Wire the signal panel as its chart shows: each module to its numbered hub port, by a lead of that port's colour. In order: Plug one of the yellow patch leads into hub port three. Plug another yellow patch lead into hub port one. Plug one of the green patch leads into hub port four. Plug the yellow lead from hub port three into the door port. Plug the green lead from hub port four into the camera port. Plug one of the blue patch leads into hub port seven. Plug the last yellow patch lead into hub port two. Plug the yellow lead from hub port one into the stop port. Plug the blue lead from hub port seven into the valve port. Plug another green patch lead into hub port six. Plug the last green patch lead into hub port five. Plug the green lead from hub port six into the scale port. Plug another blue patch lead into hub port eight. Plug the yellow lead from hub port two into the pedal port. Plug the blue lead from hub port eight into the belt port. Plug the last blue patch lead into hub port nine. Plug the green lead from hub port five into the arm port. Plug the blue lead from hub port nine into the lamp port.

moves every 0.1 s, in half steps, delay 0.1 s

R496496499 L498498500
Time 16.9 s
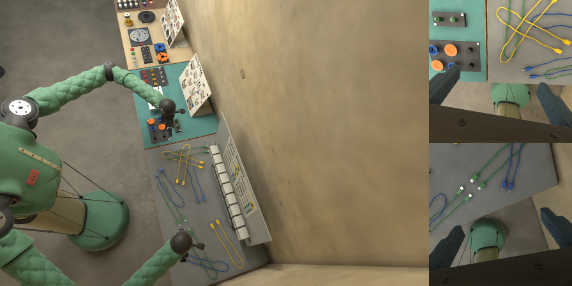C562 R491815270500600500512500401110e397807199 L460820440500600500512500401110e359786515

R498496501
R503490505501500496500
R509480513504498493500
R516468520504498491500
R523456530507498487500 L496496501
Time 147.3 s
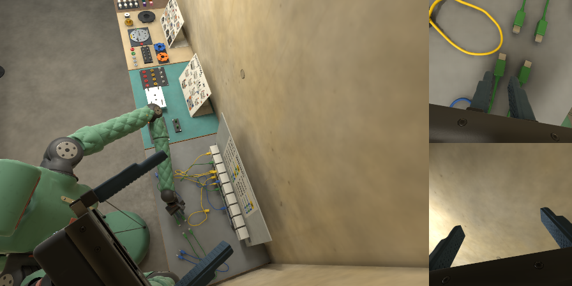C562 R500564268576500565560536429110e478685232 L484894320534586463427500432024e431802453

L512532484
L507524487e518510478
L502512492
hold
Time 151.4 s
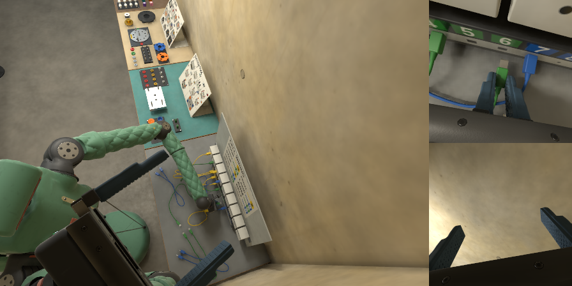C562 R500564268576500565560536429110e478685233 L542895340547587516531500405015e446813431

hold
L503494505
L509494513
L513494514
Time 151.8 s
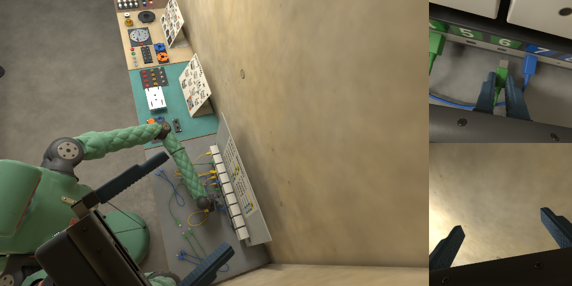C562 R500564268576500565560536429110e478685232 L543895340547587516531500405015e446813431

L513496507
L514496503
L516496504
L517496504
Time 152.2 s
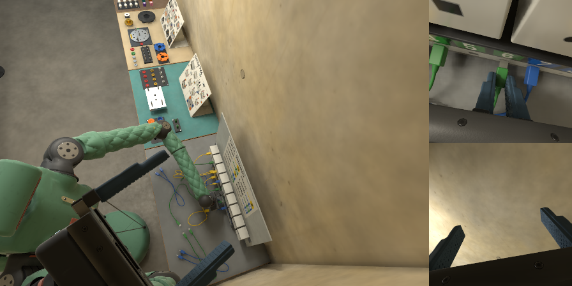C562 R500564268576500565560536429110e478685233 L546894343547587516531500405015e446813431

L519496505
L516496504
hold
L504496501
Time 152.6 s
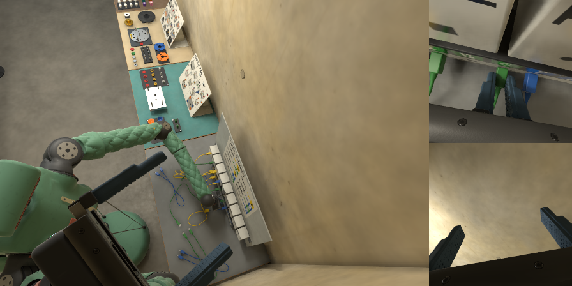C562 R500564268576500565560536429110e478685233 L548894343546587515531500405015e447812430

L499496498
L497496497
L495496497e508498492
hold
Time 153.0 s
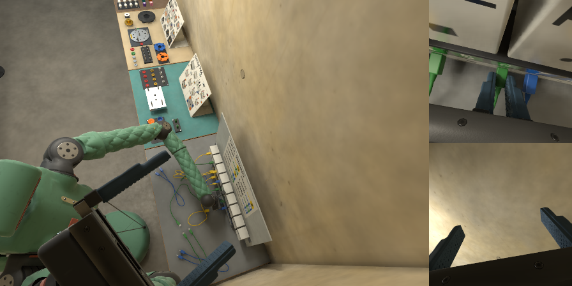C562 R501564268576500565560536429110e478685233 L548894343547587516531500405015e446813430

hold
hold
hold
L495496497500502500516
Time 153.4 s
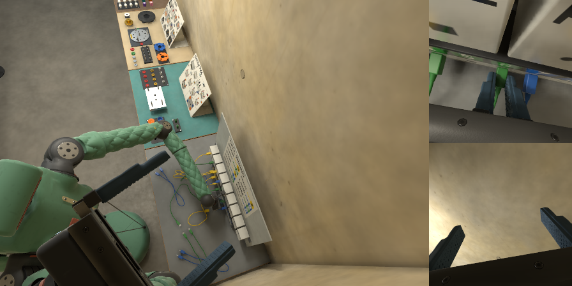C562 R501564268576500565560536429110e478685232 L548894343547587516531500405015e447812431

hold
hold
hold
L496494499
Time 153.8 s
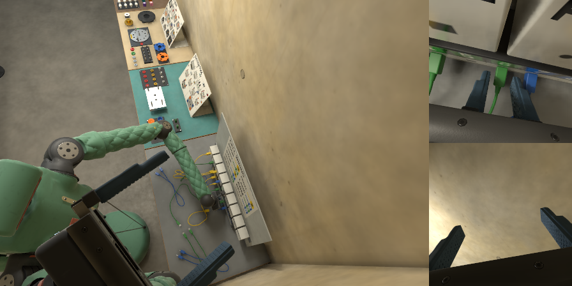C562 R500564268576500565560536429110e478685232 L548894343548587515530500405031e447812431

L490482498
L481464493
L467446484500512500500
L461438474500528500500
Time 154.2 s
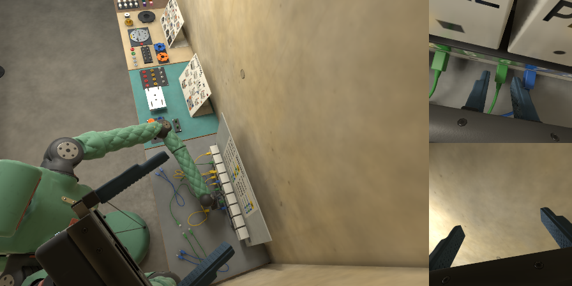C562 R501564268576500565560536429110e478685233 L546891343548587515530500405031e446811432

L466452471500546500500e500464527
L473470469500560500500e502462525
L479482468500566500500e503464523
L479488468500566500500e504468517
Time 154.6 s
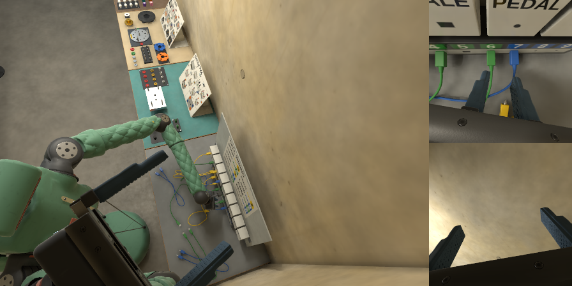C562 R500564268576500565560536429110e478685233 L540882337550587501501500400031e444804439

L481486469500566500500
L481486469500568502500
L479488468500566502500
L479488468500566500500
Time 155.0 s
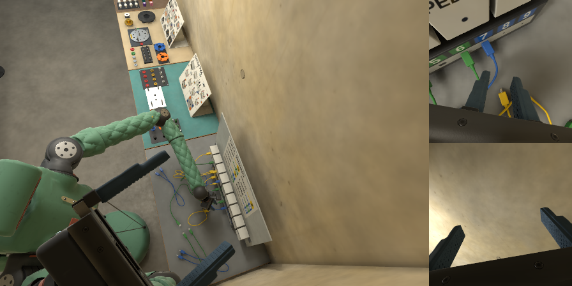C562 R501564268576500565560536429110e478685232 L536880331544587478455500411031e444796444

L477490468500568500500e529458493
L479490468498568500500e532458487
L479492468498566500500
L479494468500566502500
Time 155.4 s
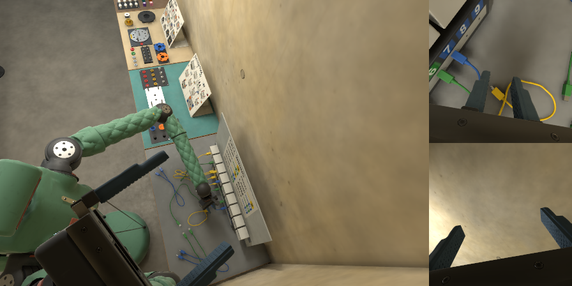C562 R500564268576500565560536429110e478685232 L532878325529587460419501442031e448787445

L479494468500568502500
L479494468500568500500
L477496470500566500500
L477496470500568500500
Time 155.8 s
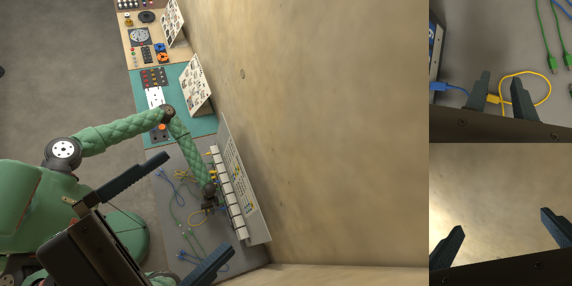C562 R501564268576500565560536429110e478685232 L528878319507587451401500485031e453785441

L477498470500566500500e534520446
L475498467500568500500e539516440
L477496470500566500500e540514436
L478496472500566500500e541514432
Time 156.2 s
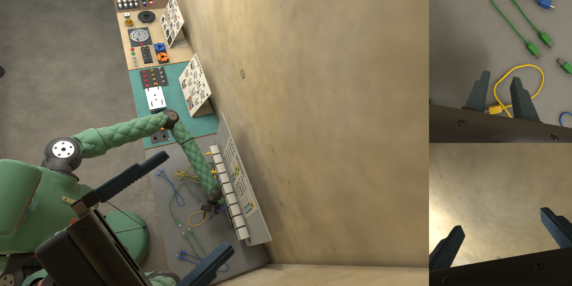C562 R500564268576500565560536429110e478685232 L524878312484587453406500533031e459787432

L478496472500566500500e542508428
L477498470500566500500
L479496470500566498500
L478498472500566498500
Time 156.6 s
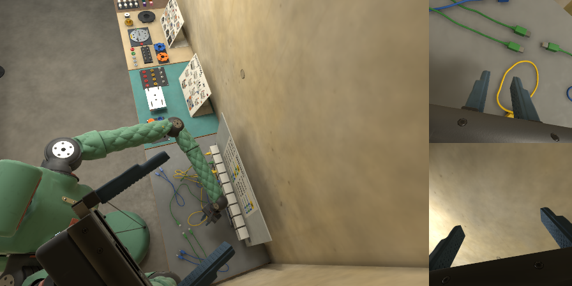C562 R501564268576500565560536429110e478685233 L519878307463586465432500573031e466788421

L478498472502568500500e539504415
L478502472502566500500e540498411
L479502470502566500500e535496414
L480502472500566498500e533498415
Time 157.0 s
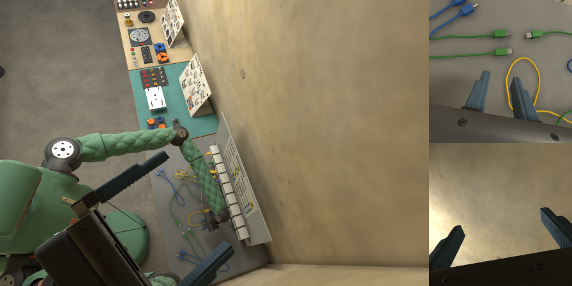C562 R500564268576500565560536429110e478685233 L515878301452586486473500596031e474787407

L480504472500566498500e529500416
L479504474500566500500e526498418
L478506472500566500500e525498415
L481506475500564498500e521498423
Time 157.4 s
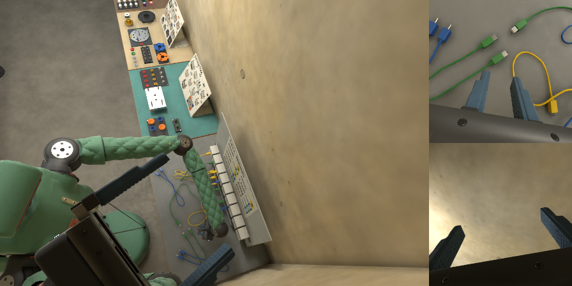C562 R501564267576500565560536429110e478685233 L512880295451587510521501598031e480786392

L480506472500566500500e519496422
L479510476502564500500
L475524484500560500500
L472540497500548498500
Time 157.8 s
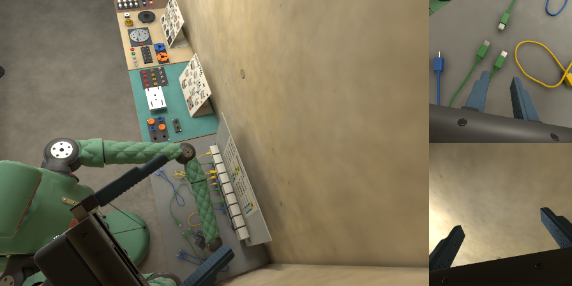C562 R500564267576500565560536429110e478685233 L508882290461586531563500578031e484783380

L475544508500528498500
L482534514500512500500
L490520514
hold
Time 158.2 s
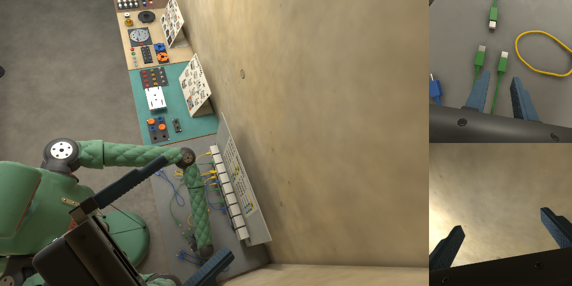C562 R500564267576500565560536429110e478685233 L504890290470586540580500561031e483786376

hold
hold
hold
hold
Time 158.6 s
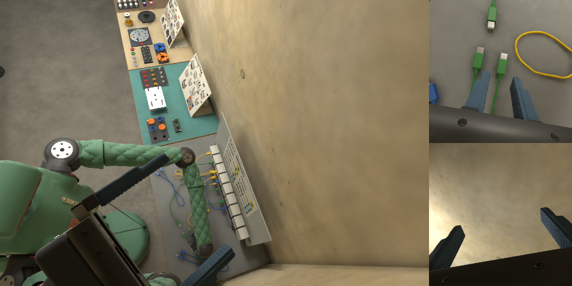C562 R501564267576500565560536429110e478685233 L503891291469586540580500561031e483787376

hold
L497496503
hold
L497498503
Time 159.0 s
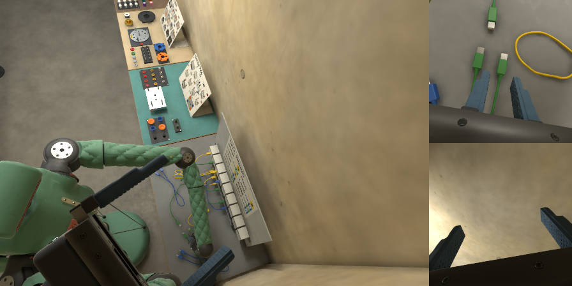C562 R500564267576500565560536429110e478685233 L503891291469586540580500561031e483787376

hold
hold
L494510507500500500493e498508491
L491526512e496514493
L487536518499498498500
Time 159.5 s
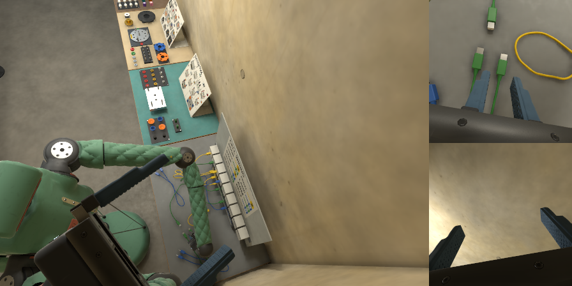C562 R500564267576500565560536429110e478685233 L503892291469586540580500561031e483787376

L487538519
L487534519
L488526514
L492514506
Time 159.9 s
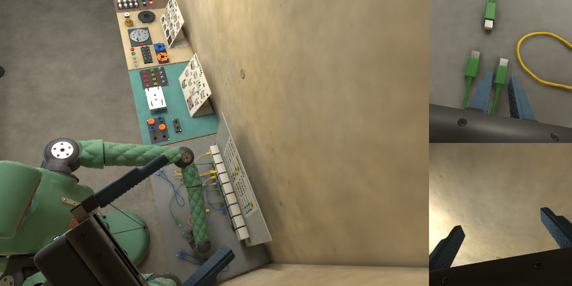C562 R501564267576500565560536429110e478685233 L501900295470587539579500561024e481791378

hold
hold
L498496501500500500476
L498496501
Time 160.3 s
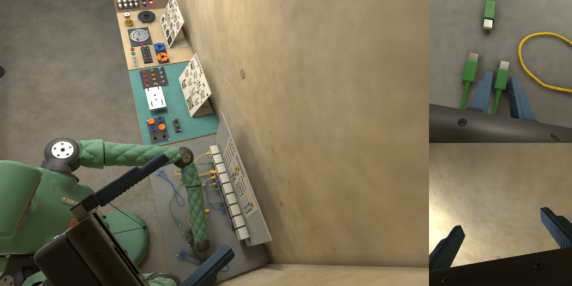C562 R500564267576500565560536429110e478685233 L500902296470587539579500561024e481792379

hold
hold
L498494500
L501484494
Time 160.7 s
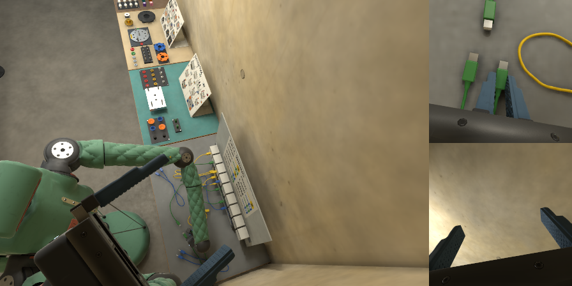C562 R501564267576500565560536429110e478685233 L500902296470587539579500561015e481792379

L507470489
L515454481500498500500
L518444478e512478476
L513450481500498500500e509482480
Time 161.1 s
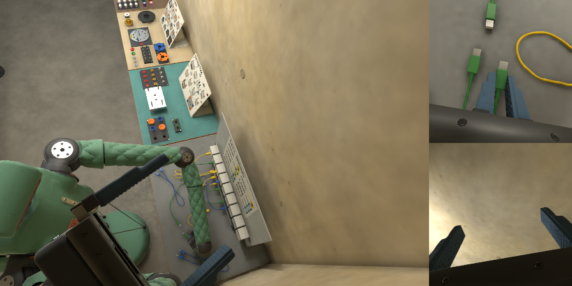C562 R500564267576500565560536429110e478685233 L503895293469587539578500562015e482790378

L510462486500498500500e507488481
L504480493
hold
L497496503
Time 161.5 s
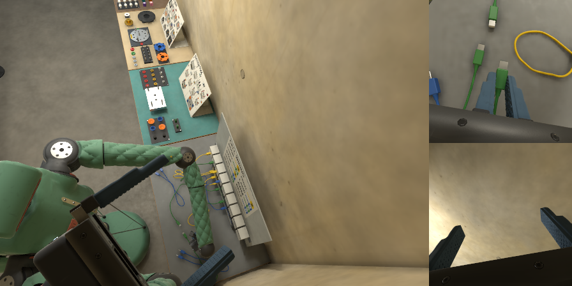C562 R500564267576500565560536429110e478685233 L505889290469587539578500563015e483785376

hold
hold
hold
L501496506500488500500
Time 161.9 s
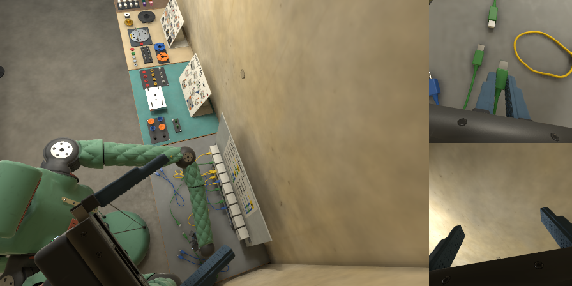C562 R501564267576500565560536429110e478685233 L505889290469587539578500563015e483785376

L503492511500474500500
L507488520500458500500
L510486527500444500500e488514540
L512484534500436500500e486514550
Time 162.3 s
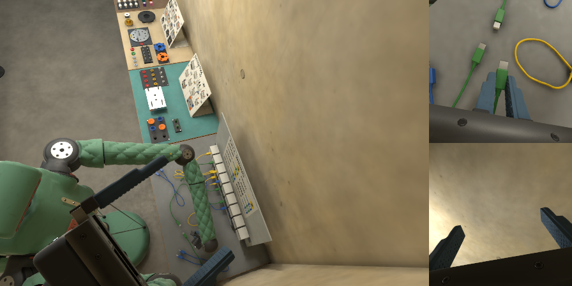C562 R500564267576500565560536429110e478685233 L506888293461587531562500578015e482787380

L515482532500434500500e483512553
L513484532500432500500e478516558
L509484529498432500500e478516558
L507486529500434500500
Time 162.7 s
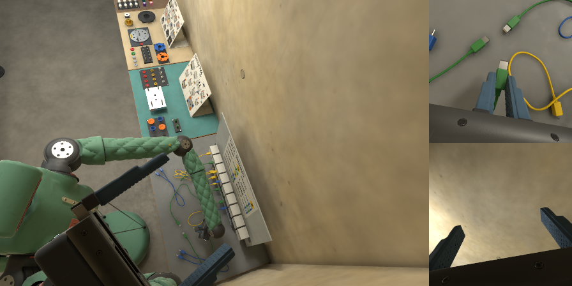C562 R501564267576500565560536429110e478685233 L509885299451587510519500598015e478788394

L507486529500434500500
L505486528500434500500
L504488528500432500500e468510564
L502488525498434500500e468502562
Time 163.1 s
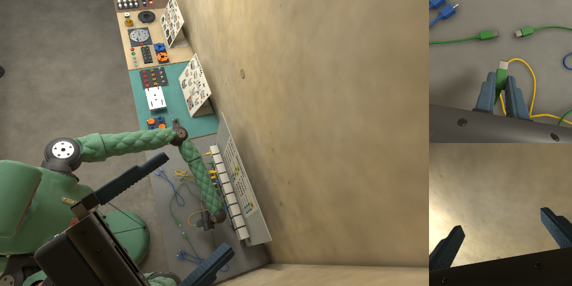C562 R500564267576500565560536429110e478685233 L511882305452587486471500596015e471790410

L502488525498434500500
L502488525500434500500
L501488523500434500500
L498488524500432500500e459502558
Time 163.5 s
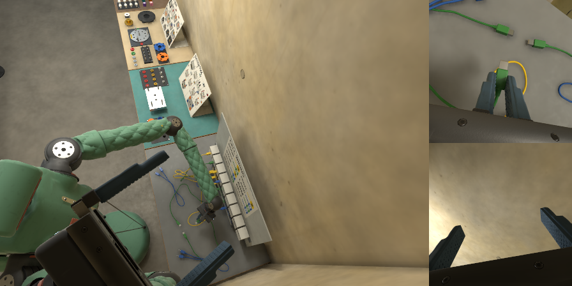C562 R500564268576500565560536429110e478685233 L512880311464587465430500571015e463789425

L497490522500434500500e462496553
L499488522500434500500e463494551
L499490522500434500500e464494547
L498488524500432500500e464492545
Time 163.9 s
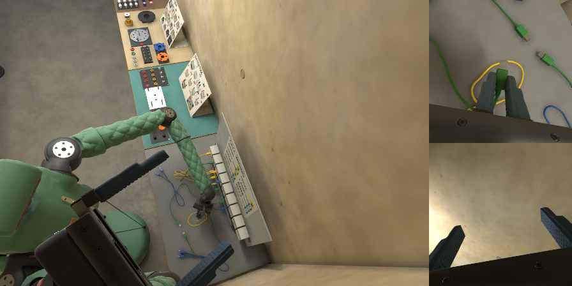C562 R500564268576500565560536429110e478685232 L512879316485587453405500531015e454787438

L498488524500434500500e468494538
L498490524500432500500e469496534
L498490524500434500500
L502488527500432500500
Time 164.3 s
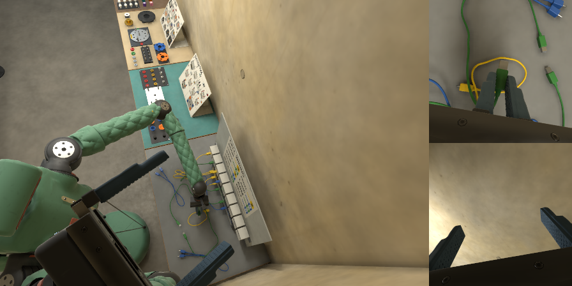C562 R500564268576500565560536429110e478685232 L512877321508587451401500483015e446785448

L506490526500434500500
L510490527500432500500
L514488528500434500500
L521488532502434500500
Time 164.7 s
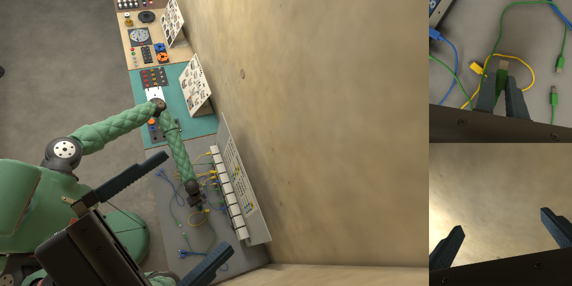C562 R500564268576500565560536429110e478685232 L513875328530587460420499440015e438788454

L526490535502432500500
L530490536500432498500e497532487
L534488537500432498500e506526483
L542486537502434500500
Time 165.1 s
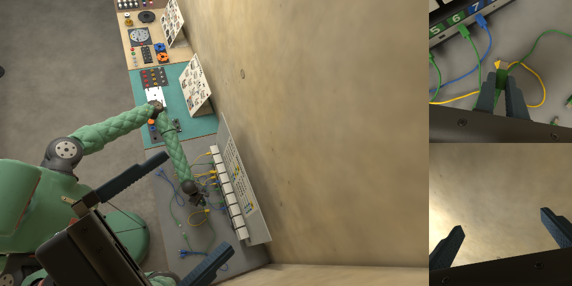C562 R500564268576500565560536429110e478685232 L519874335545587478457500410015e434795454

L548486541502432500500
L549488543502432500500
L548492541500434498500
L543514535500444498500e526528459
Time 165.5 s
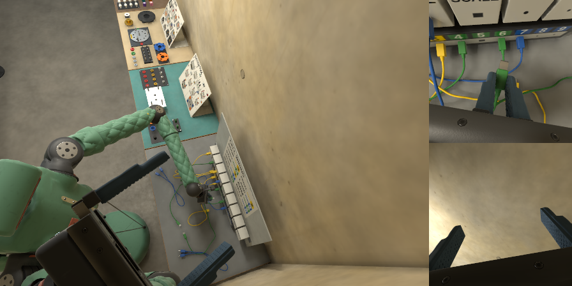C562 R501564268576500565560536429110e478685232 L530871345550587502504500400015e436800450

L537538527502456500500e525530459
L524558518502474500500e515532463
L513566507e508534469
L505574503e502534474
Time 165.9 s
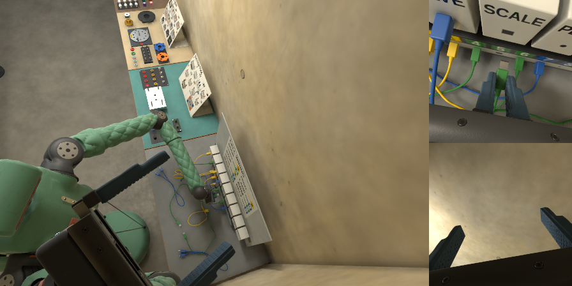C562 R501564268576500565560536429110e478685232 L537881350547587515531500405015e439805443

L506566501e505532472
L510552502e506524475
L512534503e508518477
L508516500e508510483
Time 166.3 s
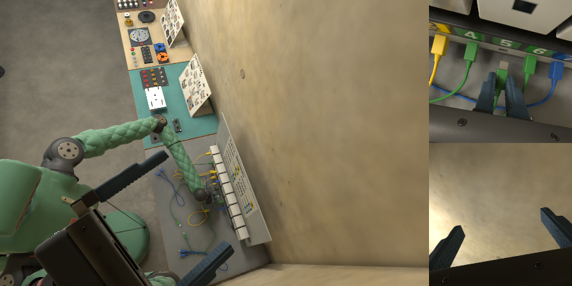C562 R500564268576500565560536429110e478685232 L539894351547587515531500405015e439811440

hold
hold
L497494497500498500500
hold
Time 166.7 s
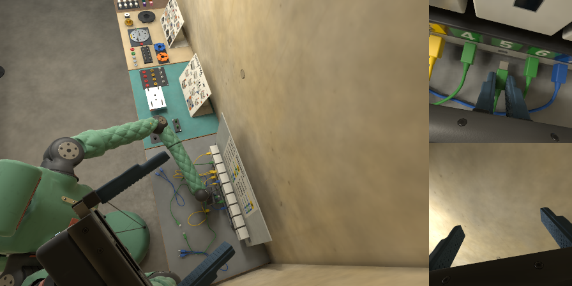C562 R501564268576500565560536429110e478685232 L540895351547587515531500405015e439812439

hold
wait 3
L499498496
hold
hold
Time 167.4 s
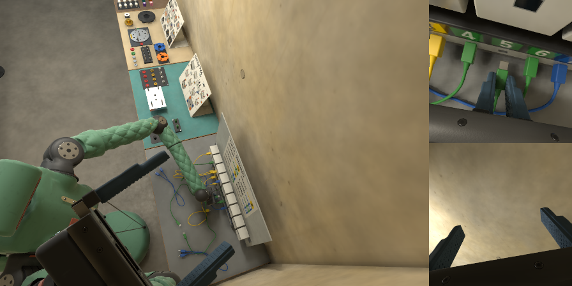C562 R501564268576500565560536429110e478685232 L540895351547587516531500405015e439812439

hold
L503494505500502502500
L507494512499502506500
L512494511
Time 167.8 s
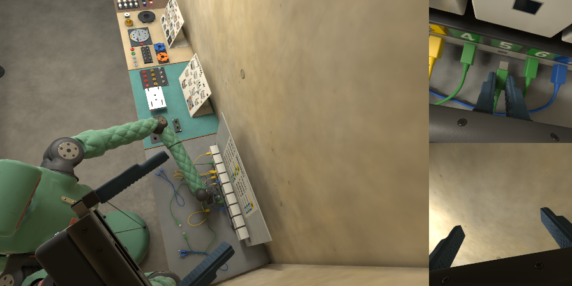C562 R500564268576500565560536429110e478685232 L540895352546587515531500405015e440812439

L515496508
L516498504
L516498504
L517496504
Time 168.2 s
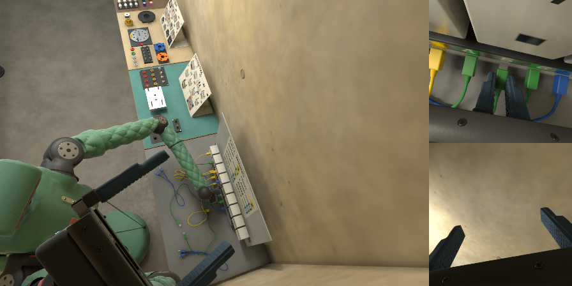C562 R500564268576500565560536429110e478685232 L544895354545588515531500405015e440811439

L519496505
L516496504
hold
L504496501
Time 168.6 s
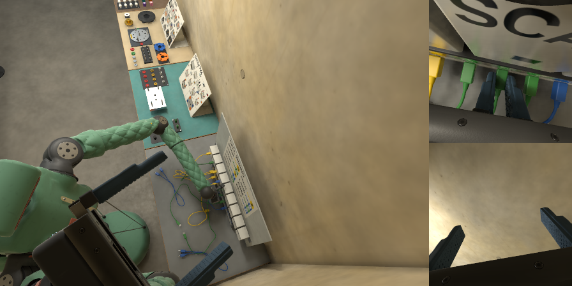C562 R500564268576500565560536429110e478685232 L546895354544589514531500405015e441811438

L500496498
L497496497
hold
L495496497
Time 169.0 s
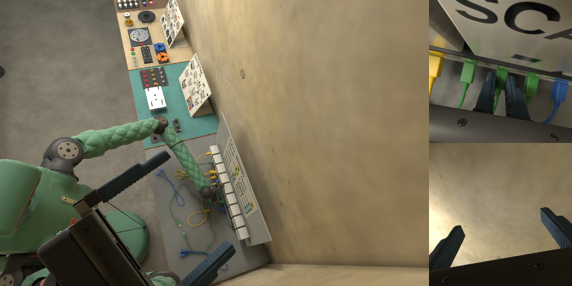C562 R501564268576500565560536429110e478685232 L546895354545588515531500405015e441811438

hold
hold
hold
L497496497500500500516
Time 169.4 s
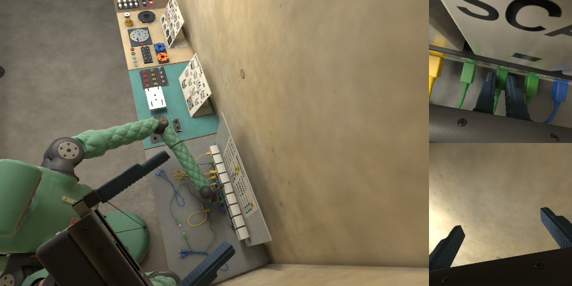C562 R501564268576500565560536429110e478685232 L546895354545588515531500405015e441811438

hold
hold
L496498499
L496496499
